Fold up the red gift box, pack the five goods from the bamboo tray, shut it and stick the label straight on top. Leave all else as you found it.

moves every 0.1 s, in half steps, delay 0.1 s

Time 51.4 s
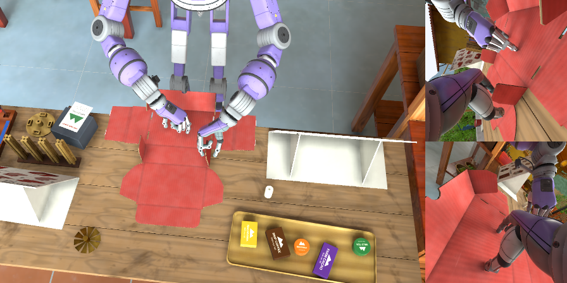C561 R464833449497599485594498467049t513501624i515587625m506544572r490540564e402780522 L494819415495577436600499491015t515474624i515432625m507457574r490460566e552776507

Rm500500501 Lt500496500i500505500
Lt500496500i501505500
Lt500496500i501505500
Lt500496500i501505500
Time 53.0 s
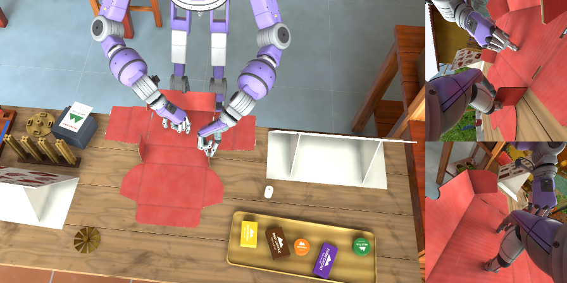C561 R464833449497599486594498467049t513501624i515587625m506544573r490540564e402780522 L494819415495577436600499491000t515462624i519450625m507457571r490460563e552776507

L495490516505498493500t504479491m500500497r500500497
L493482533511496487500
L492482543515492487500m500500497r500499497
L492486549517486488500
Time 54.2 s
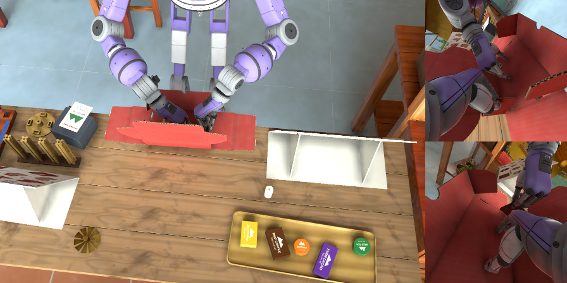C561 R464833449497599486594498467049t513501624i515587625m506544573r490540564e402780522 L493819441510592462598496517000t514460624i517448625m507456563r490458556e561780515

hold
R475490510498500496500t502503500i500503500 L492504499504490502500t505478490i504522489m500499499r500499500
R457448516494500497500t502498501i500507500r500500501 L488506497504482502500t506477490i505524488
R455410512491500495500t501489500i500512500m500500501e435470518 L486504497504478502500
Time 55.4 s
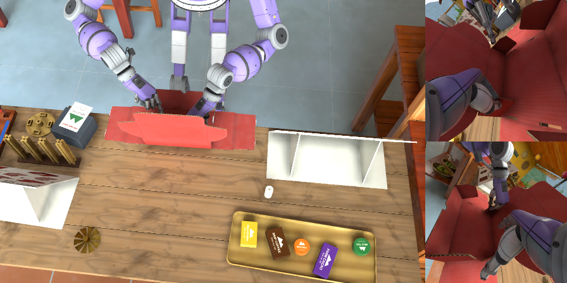C561 R439808458502598482583488445071t515488623i515605624m506544574r490540566e376771538 L488820440517595473586499551000t515460624i517449625m507455562r490457556e552785516

R436494526505534490500 L491510493504476502500
R438496528505534490500 L491510493504476502500
R440498529503534490500 L491510495504478502500
R446500529503534490500 L494518499502486502500
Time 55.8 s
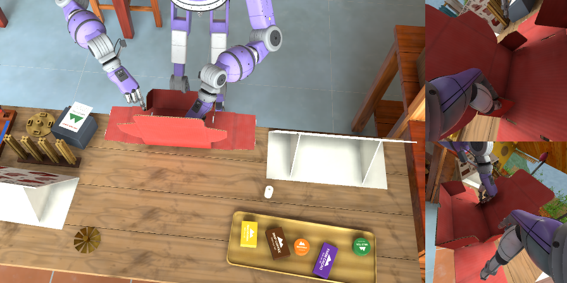C561 R426806464506599484565484425071t515488623i515605624m506544574r490540566e368767551 L486820438520595477576500565000t515460624i517449625m507455562r490457556e546787516

R448502527505534490500 L496526502502492500500
R452506526507532489500 L500534504
R458508526507532489500 L504538504
R462510527507534489500 L507542505
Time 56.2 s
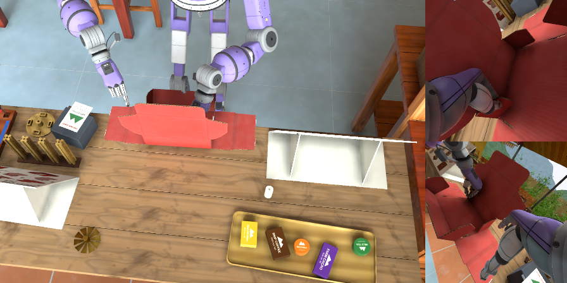C561 R414806470510598485542482411071t515488623i515605624m506544574r490540566e362761563 L484822438520596479571500570000t516460624i517449625m507455562r490457556e543788517

R464512527507534489500 L509548505t502477490i505524488
R468514527507532489500 L506546503504500500500
R470516529507532489500 L504540502
R472520527507534489500 L502538502
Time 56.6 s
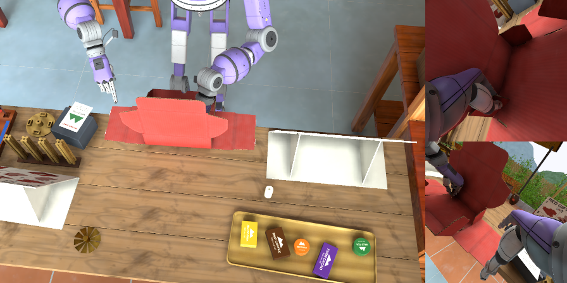C561 R407808477515598487517484403071t515488623i515605624m506544574r490540566e359756572 L485827439520596479571501570000t516460624i517449625m507455562r490457556e544790519

R470526525507532489500e499494532 L504544504
R464542527503522484500 L504546504
R458560530498512478500 L504546504
R456580526496504472500
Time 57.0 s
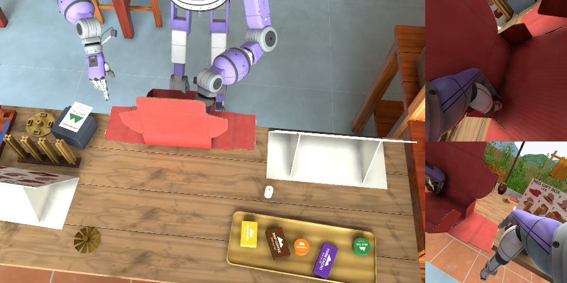C561 R400814483522597486494487401071t515488623i515605624m506544574r490540566e359754580 L484828439520595478571502571000t515462624i517450625m507454560r490457556e543790519

R457588518494498472500
R470558507492498483500
R486520499
hold
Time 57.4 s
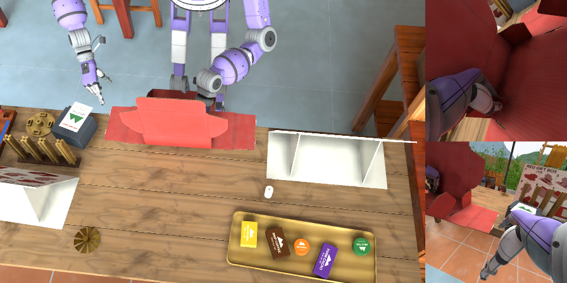C561 R393829488539590481491484402071t515488623i515605624m506544574r490540566e357750580 L484828438520595478571501571000t515463624i517451625m507454559r490457555e543790519

hold
R499502494
hold
hold
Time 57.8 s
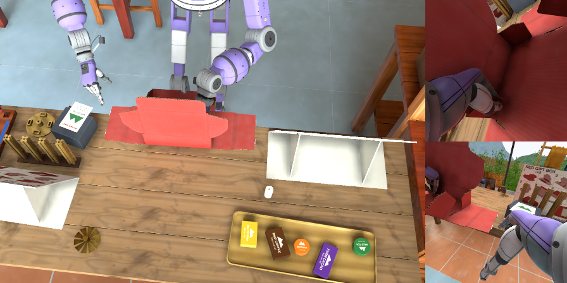C561 R392829489539590481491483402071t515488623i515605624m506544574r490540566e357750580 L484828438520595478571501571000t515463624i517451625m507454559r490457555e543790519

R500500496
hold
hold
hold
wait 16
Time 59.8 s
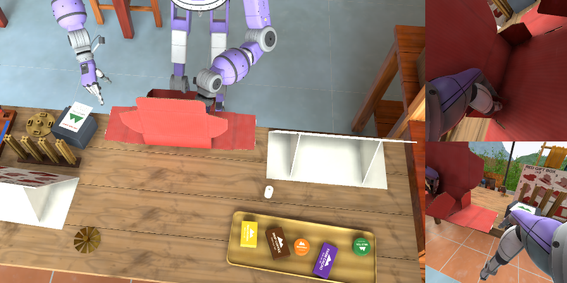C561 R392829488539590481491483402071t515488623i515605624m506544574r490540566e357750580 L484828438520595478571501571000t515463624i517451625m507454559r490457555e543790519

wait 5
R501522494500498496500 L507542505
R503540492499498490500 L507540505
R501546492497498490500
R503550494497498490500 L506538503
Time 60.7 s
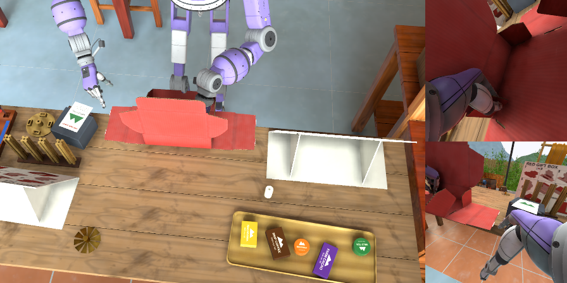C561 R393834488543588481491483402071t515488623i515605624m506544574r490540566e357750576 L484828439520595478571501571000t515463624i517451625m507454559r490457556e543790519

R509556493499498490500 L506536503
R523546490499498494500 L506534503
R537534489 L504532504
R530504493
